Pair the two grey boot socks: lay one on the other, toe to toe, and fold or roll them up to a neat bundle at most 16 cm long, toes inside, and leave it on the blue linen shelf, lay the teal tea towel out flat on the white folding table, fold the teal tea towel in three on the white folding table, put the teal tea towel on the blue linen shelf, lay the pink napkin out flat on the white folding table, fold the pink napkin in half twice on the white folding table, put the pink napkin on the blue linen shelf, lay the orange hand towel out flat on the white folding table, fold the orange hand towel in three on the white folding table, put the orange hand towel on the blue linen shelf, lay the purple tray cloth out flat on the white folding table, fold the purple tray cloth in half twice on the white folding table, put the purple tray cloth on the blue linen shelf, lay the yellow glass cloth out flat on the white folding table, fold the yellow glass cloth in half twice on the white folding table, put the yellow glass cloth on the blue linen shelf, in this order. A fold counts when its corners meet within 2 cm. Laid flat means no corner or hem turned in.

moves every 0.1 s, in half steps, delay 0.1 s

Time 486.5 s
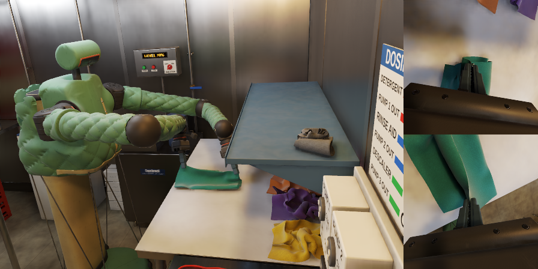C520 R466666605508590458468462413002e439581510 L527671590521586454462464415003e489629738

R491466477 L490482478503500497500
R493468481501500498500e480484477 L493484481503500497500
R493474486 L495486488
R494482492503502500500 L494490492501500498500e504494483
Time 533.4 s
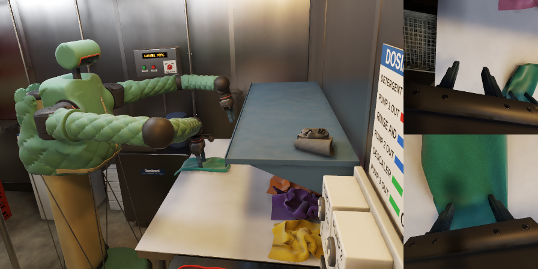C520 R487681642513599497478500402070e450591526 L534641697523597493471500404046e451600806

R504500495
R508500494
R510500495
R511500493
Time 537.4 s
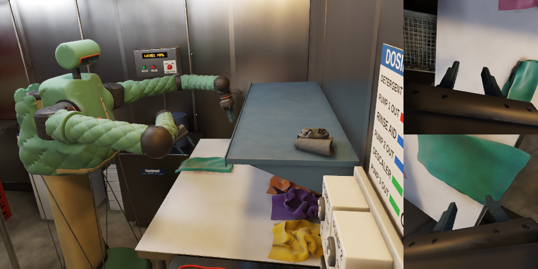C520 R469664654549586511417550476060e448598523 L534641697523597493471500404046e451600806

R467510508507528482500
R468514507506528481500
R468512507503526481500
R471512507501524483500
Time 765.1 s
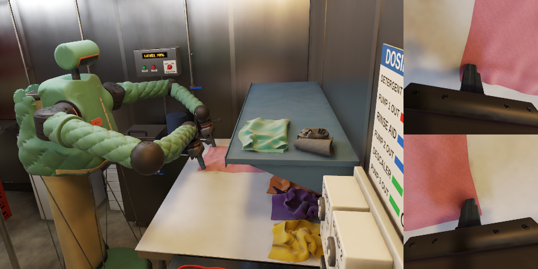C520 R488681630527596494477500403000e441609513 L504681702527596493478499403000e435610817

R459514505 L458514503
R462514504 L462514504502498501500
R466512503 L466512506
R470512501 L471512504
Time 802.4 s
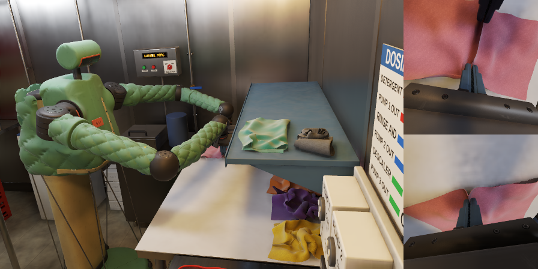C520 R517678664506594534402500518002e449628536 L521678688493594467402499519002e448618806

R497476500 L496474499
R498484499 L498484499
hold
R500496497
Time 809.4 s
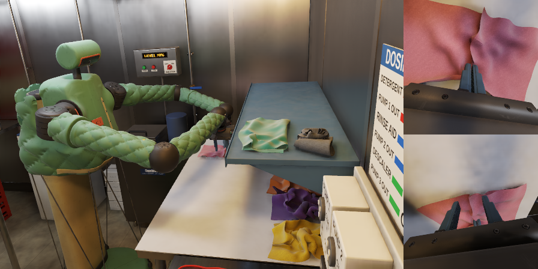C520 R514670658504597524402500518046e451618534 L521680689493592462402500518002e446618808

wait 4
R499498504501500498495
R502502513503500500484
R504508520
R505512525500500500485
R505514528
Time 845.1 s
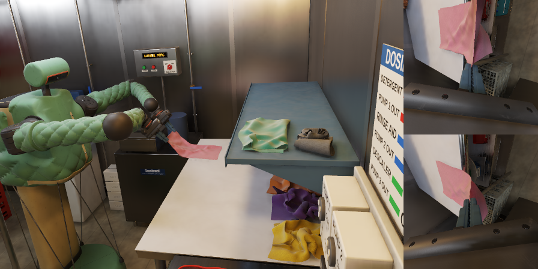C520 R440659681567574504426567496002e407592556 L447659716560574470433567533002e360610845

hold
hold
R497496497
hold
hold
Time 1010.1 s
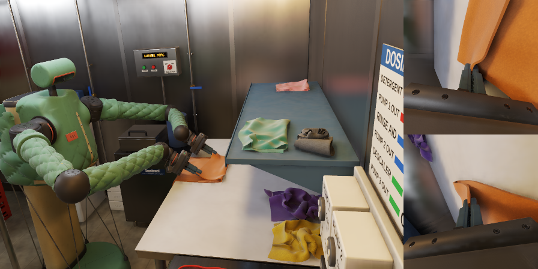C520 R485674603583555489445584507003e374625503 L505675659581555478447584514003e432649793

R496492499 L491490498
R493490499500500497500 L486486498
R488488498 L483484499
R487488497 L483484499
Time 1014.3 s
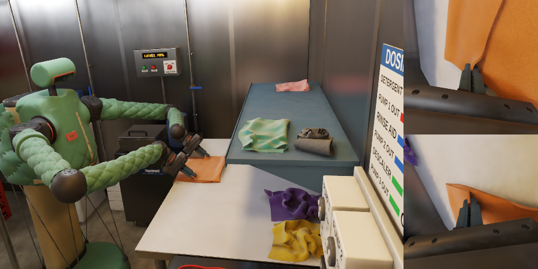C520 R478678603574567491434575509003e372624502 L495678659572567481435575517003e433648793

R501502498 L501500498
R504502498 L504500498
R505500497 L507498498
R508500497 L511498496
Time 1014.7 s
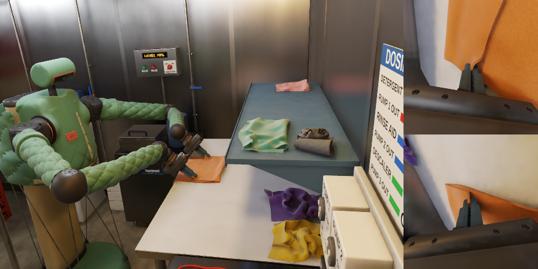C520 R479679603574567490434575509003e373625502 L495679659572567481436575517003e433648793

R513500498 L512498495
R514500496 L512498495
R514500496 L514498496
R515500497 L515498497
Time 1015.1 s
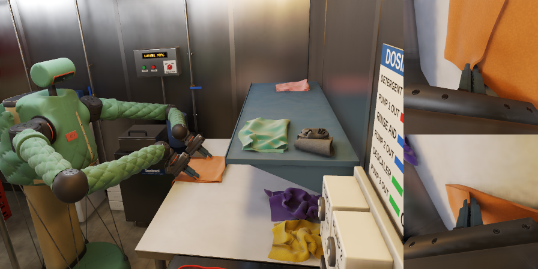C520 R482679602574567490434575509003e373625503 L498679658572567481435574517003e433648792

R515500497 L517498496
R514500496 L517498496
R514500496 L514498496
R514500496 L513498498
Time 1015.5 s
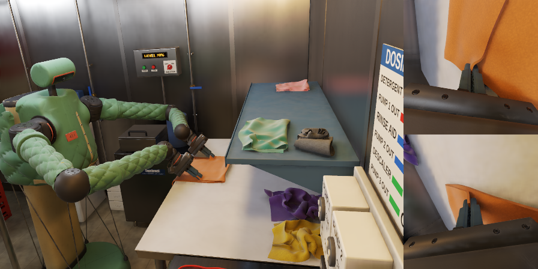C520 R485679602574566490434575509003e375625504 L502679657572567481435575517003e434648791

R512500495 L513498498
R511500496 L511498496
R508500497 L508498497
R504500498 L505498497
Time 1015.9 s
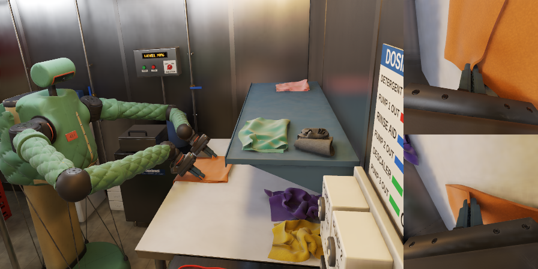C520 R488679601574566490434575508003e376625505 L505679657572567481435575517003e435648790

R501500498 L503498497
hold
hold
R498500499
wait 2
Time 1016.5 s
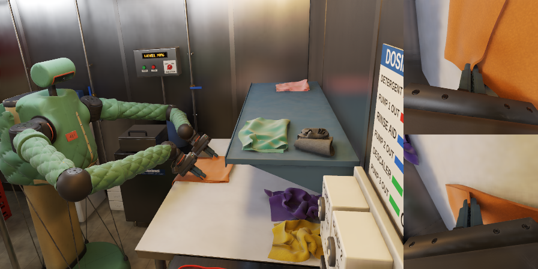C520 R490679601574566491434575509003e376625505 L506679657572567481436575517003e435648789

R498498499 L498496499
R498494499500502500514 L500492497500500500515
R500492500500502500505 L501490498500500500505
R501492498502500501515 L501490498500500500515
R504490498 L503488497
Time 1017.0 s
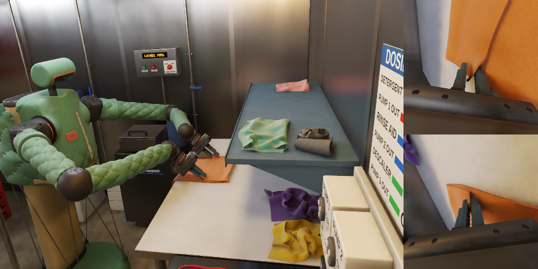C520 R490678601574566490434575509015e376625505 L507677657572566481436575517014e435648789

R504490498500500500518 L504488495500500500520
R506490500 L504488498
R504494498 L501490498
R498494499 L496494499
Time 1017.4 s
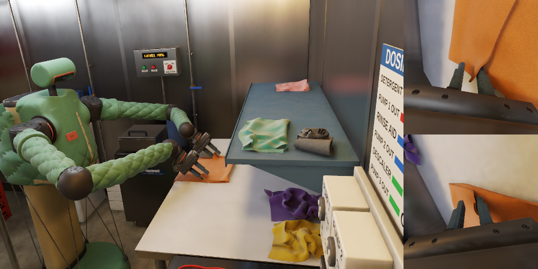C520 R492677601574567490434575509025e377624505 L508676657572567481435575517026e436647789

R490494499 L489496501
R480494502 L476496506
R473496504 L465496507
R469496505 L461496509
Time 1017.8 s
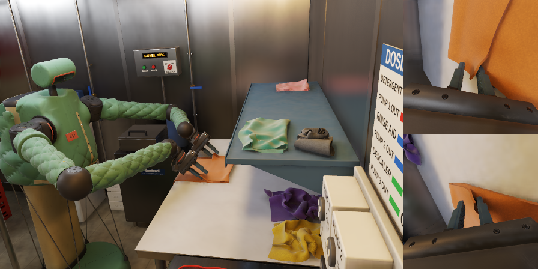C520 R489676601574567490434575509025e376624505 L505676657572567481436575517026e435647790

R468496504500500500504 L462494510500500500503
R469494502 L467490508
R470488501500500500513 L469484505502500501510
R470474501 L472472505
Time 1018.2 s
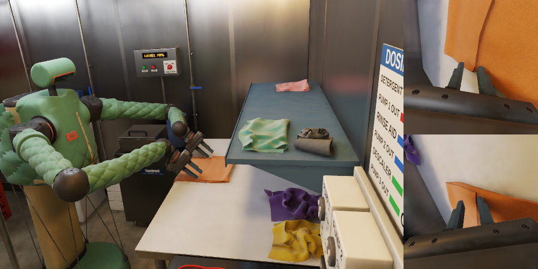C520 R483675602574567490434575509037e374624503 L497675659572567481436575517038e433647793

R467462501500500500509e492480491 L471462507500500500508
R466464503 L468466507
R462472507500500500507 L461474509500500500508
R454486514 L451486514e494492513
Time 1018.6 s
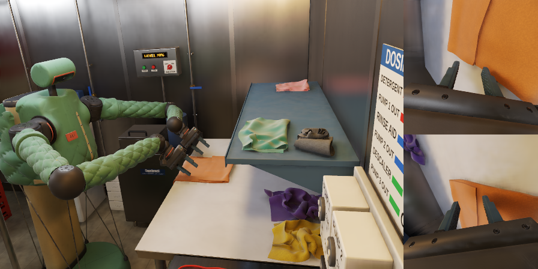C520 R476669603574567490434575509054e372620501 L491668661572567481435574517054e432645795

R443492520500500503508 L439492519502502501507
R431494525 L428494523
R426492529502500501505e498500499 L419494528502502501506
R431496525 L418494525502504501500
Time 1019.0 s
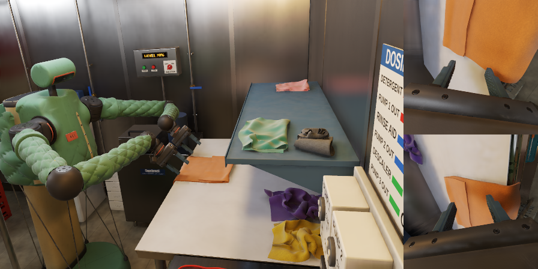C520 R463667608573567490433574509067e370620500 L477667666571567480435574518068e429643800

R438498521500500503500 L423494519500504503500
R452502517 L441498513
R468500510 L465500510
R483500504 L482500506
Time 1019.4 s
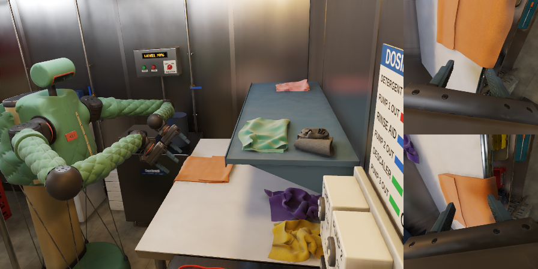C520 R452667612572568491432573509067e370620499 L463666670570568479435573519068e425642806

R493498502500502500506 L492498501500502500505
hold
R497498500500500500500 L498496499500500500500
R497498497500500500497 L498496499500500500497
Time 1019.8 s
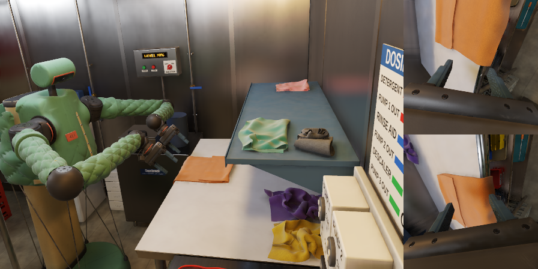C520 R451668613572568490432573510073e371621500 L462667671570568478435573520073e424642807

hold
hold
R497496500
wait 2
R497502497500498503506 L497504497502498501506
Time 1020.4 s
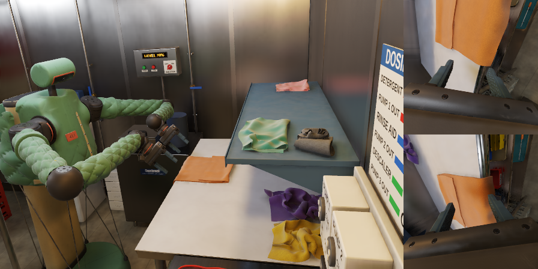C520 R450668613572568490432573510070e370621500 L462667671570568478435573520070e424642807

R498508496500498506518 L497512495502498504519
R501516496500500506500 L497522492502500507500
R500522497501500508511 L497530495502500510510
R500526497501498511500 L495534496504500511500e506508490
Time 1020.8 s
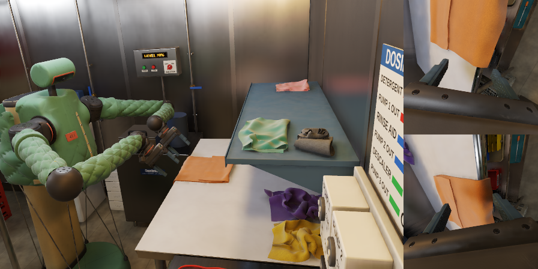C520 R451671612570571491429570509098e370621500 L462671670567571479432570520098e425644806

R500528497502500510504e502508501 L495532496505500510504
R498530496501500508500 L497530497502500507500
R501530496500500506504 L500530497500500506504
R504532495500500506500 L501534496502500504500
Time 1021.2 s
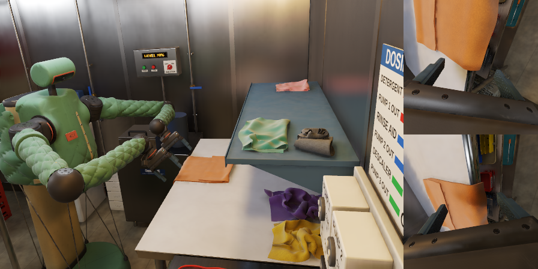C520 R451677612564576491424565509107e371622500 L462678669562576481427565521107e425645805

R504534495 L505536494502500504500
R504534495500500503500 L508534494502500504500
R505530494500500503503 L508528494502500504503
R504520495500500503500 L504518495
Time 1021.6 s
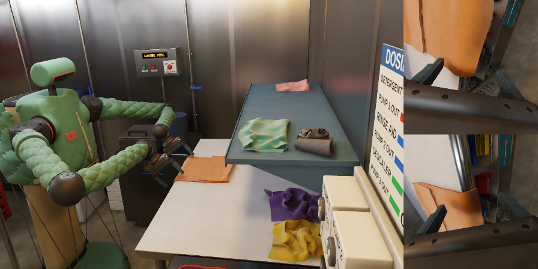C520 R453685611562578491423562510110e371627501 L464686668560578482425562522110e425648804

R500512497 L501510496
R498502499502500501500 L500504497
hold
hold
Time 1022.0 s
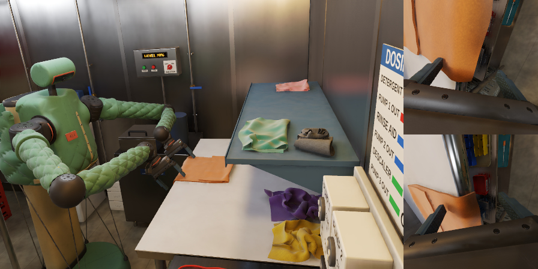C520 R453688610561579492422561510110e370628501 L465689668559579482425562522110e425650803

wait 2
R498498499
R498500499
L497498500
R496500499 L497500500
R496500499 L497500497
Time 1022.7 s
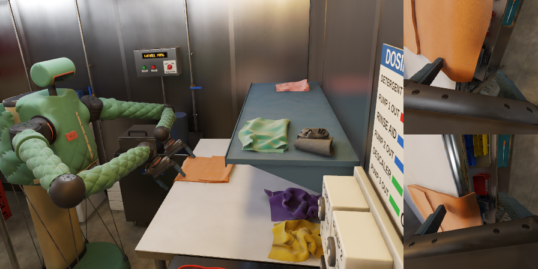C520 R454688610561579492422561510110e370629501 L465689668559579482425562522110e425650803

R498500499 L497500497
R500500500 L498500499
R501500498
R503500497 L501500498
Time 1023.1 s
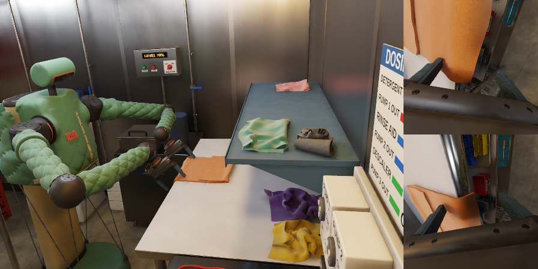C520 R454689610561579492422561510110e370629501 L465690668559578482425562522110e425650803

R505500497
R508500497 L503498497
R510500495 L503500497
R510500495 L503500497
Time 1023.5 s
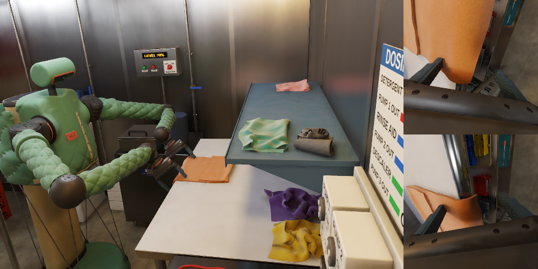C520 R456689610561579492422561510110e371629501 L465690667560578482425562522110e425650803

R508500497 L501498498
R507500498 L501500498
L501500498
hold
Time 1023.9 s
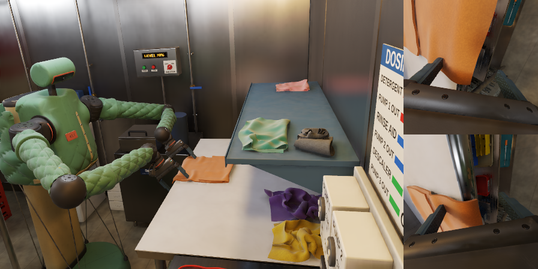C520 R458690609561579492422561510110e371629501 L466690667560578482425562522110e425650802

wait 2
R496488499500500500500 L497490497
R494478500500500497495 L496480499500500500495
R493474502500500494500 L494474500500500497500
R490474502500500494491 L493472502500500494496
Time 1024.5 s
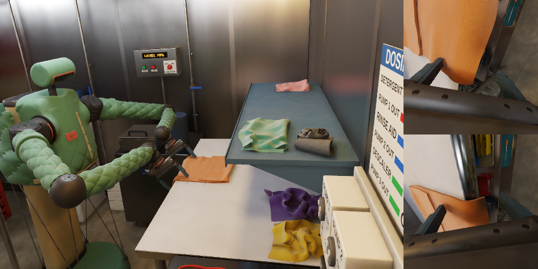C520 R457688609562578492422562510110e371629501 L466688667560578482425562522105e425650802

R493480502498500493500 L496480502498500493500
R497490500499500492494 L501490498497500492494
R500496500499500489500 L507496495498500490500
R501498498498500487493 L509496492496500489493
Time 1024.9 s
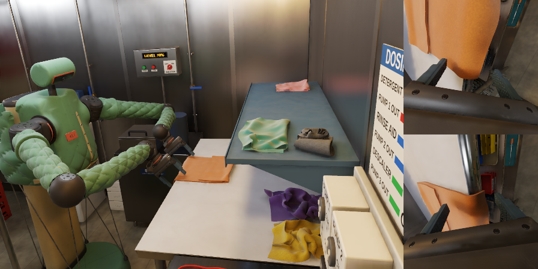C520 R457684610566575491426566509095e370628501 L466685668563575481428566521095e425649803

R500496500498500487500 L509496492496500489500
R500494500499500486492 L508496494498500487492
R500494500499500486500 L508494494498500487500
R500494500499500489493 L505492494496500489493
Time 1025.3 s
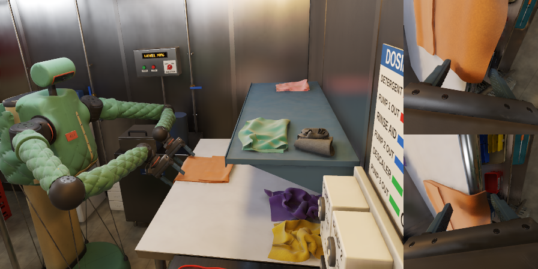C520 R457684610572568490432573508080e370630500 L468685666569569479434572520080e424651803

R498488499498500490500 L500488497496500489500
R496482499498500490492 L496482499498500490492
R494474500501500490500 L493474499497500492500
R494470500501500490490e500492500 L493470499497500492490
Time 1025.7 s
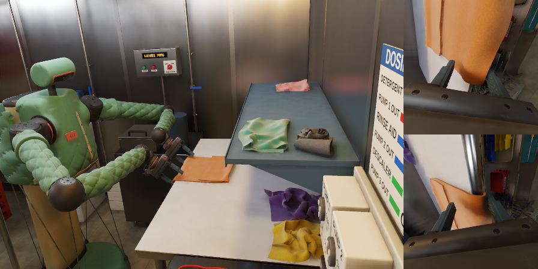C520 R457682610577562489438578508065e369632500 L469683666574563478440578518065e424652803

R492476501498500493500 L492474501498500493500
R492480501498500493488 L492480501500500494488
R492490501 L492490501
R490498499500500497485 L490498499500500497485
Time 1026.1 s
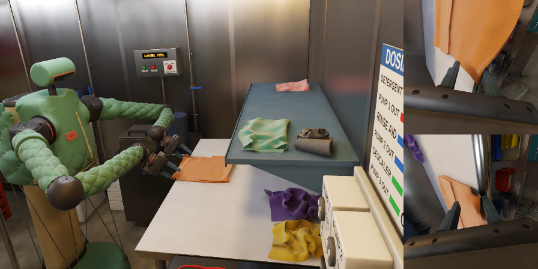C520 R456677610581558489443582507043e369630500 L468678666577559477444581517043e423651804

R488502498 L489504501500500497500
R488504498500500497488 L489504501500500497488
R490506499 L492504501
R490506499500500500492 L492504501500500500492
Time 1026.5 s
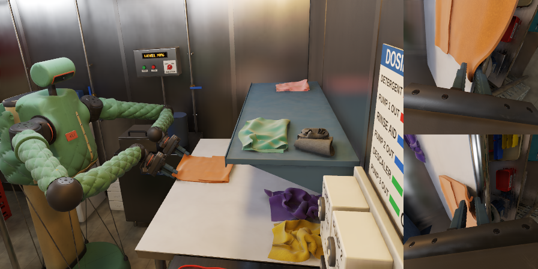C520 R454678610582556489444583507016e368631499 L466678667579557477445582516016e423652805

R492504501 L490504502
R492502501500500500495 L490502502500500500495
R492502501 L492502501
R491502498 L494502500
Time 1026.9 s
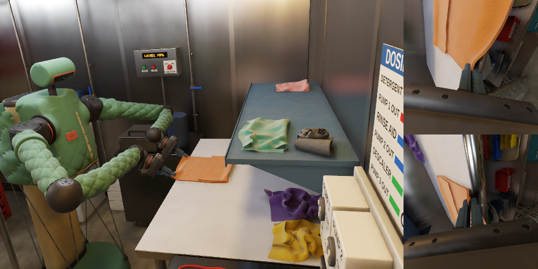C520 R453679611582556489444583507004e368632499 L465680667578557476445582516003e422652805

hold
hold
hold
hold
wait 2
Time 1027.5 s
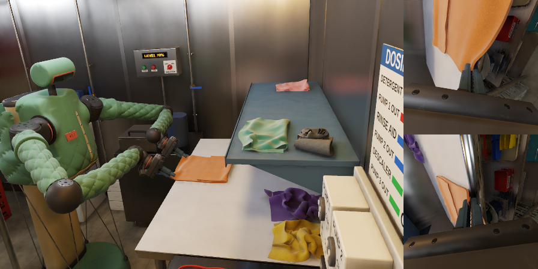C520 R452680611582556489444583507004e367633499 L464680667579557476445582516003e422652806

R500494497501500498514
R503492497501500498526
R504492498
R503492500502502501534
R497492500
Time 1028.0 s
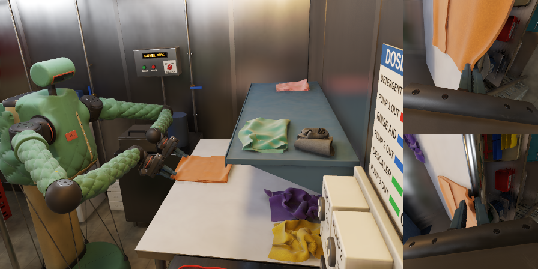C520 R453679610582556489445583507029e367632499 L464680667579557476445582516003e422652806

R492494501502500501510
R487496502
R485498503500500503509
R486498501
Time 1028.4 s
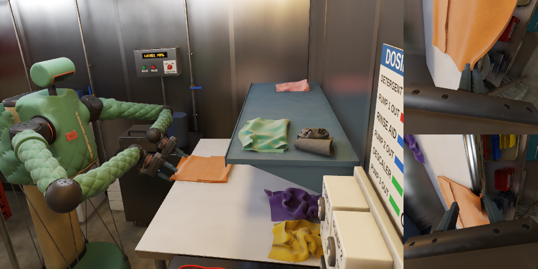C520 R452678611582557489444582508051e367632499 L464680667579557476445582516003e422652806

R490500499502500504510
R494506498500500506500
R498512496499500504510
R498520496500500503500
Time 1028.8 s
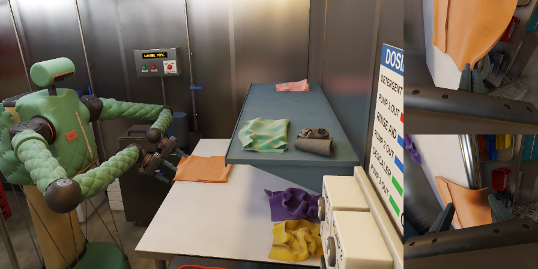C520 R450679611580559489441580508070e367632499 L464680667579557476445582516003e422652806

R497524495502500504505e498508499
R497520495 Le505498497
R497512497
R497506500
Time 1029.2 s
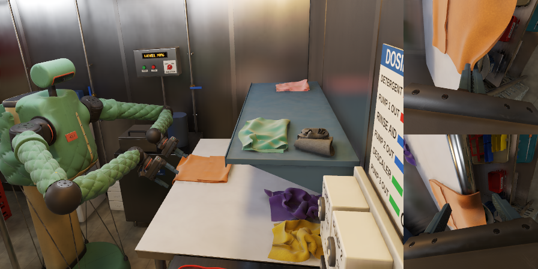C520 R450684610578561490439579508085e367633499 L464681667578557476445582516003e422653806

hold
hold
hold
hold
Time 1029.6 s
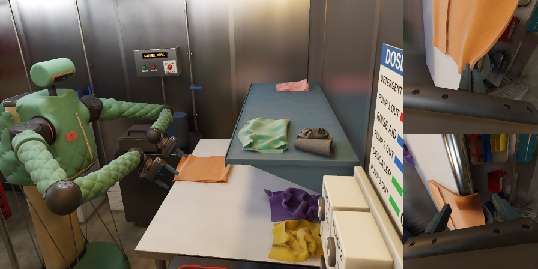C520 R450685610578562490439579508085e367634499 L464681667578557476445582516003e422652806

hold
hold
hold
R501500498500500500506
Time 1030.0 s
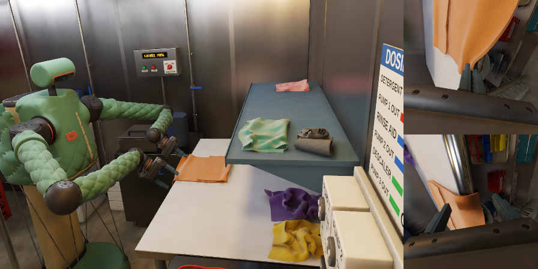C520 R450685610578561490439579508085e367634499 L464681667578557476445582516003e422652806

R507502498500500500518
R513506500498500499500
R516508500500500497508
R516506500
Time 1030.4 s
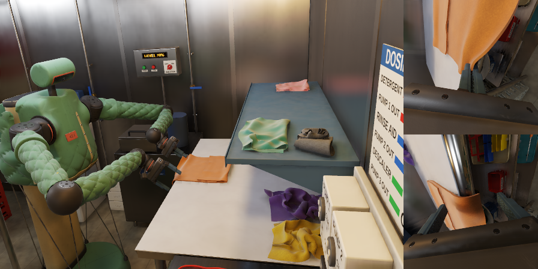C520 R453687610578561489439579508110e368634499 L464681667578557476445582516003e422652806

R515502497
R517500496
R518496494
R522494493
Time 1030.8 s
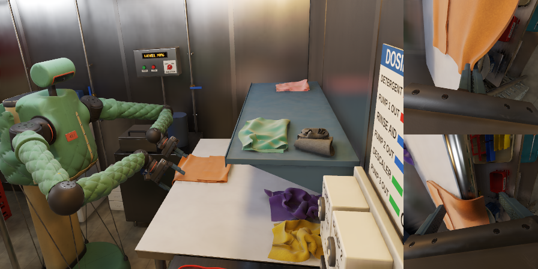C520 R457688610579561490440579508110e368635500 L464681667578557476445582516003e422652806

R523494491498500499500
R518494494
R511492496500500500496
R503488497
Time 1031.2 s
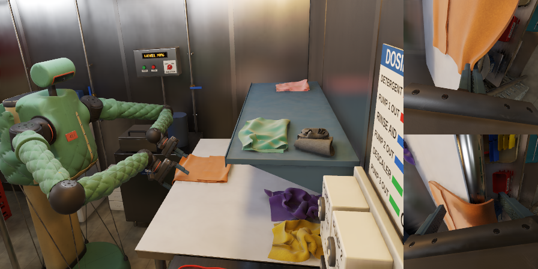C520 R462687609579560489440580508110e369634501 L464681667578557476445582516003e422652806

R496484499501500498490
R490482499
R490480499500500500493
R489480501
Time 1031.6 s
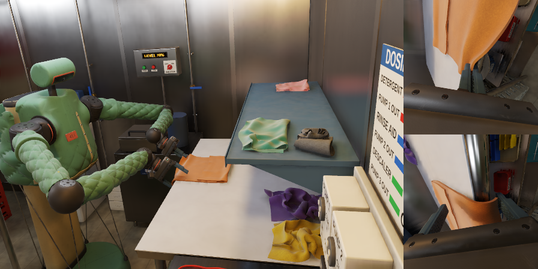C520 R461684608579560489440580508093e369633500 L464680667578557476445582516003e422652806

R486482501498500499492e501488498
R483482501500500497500
R485480503500500497490
R485482503500500497500
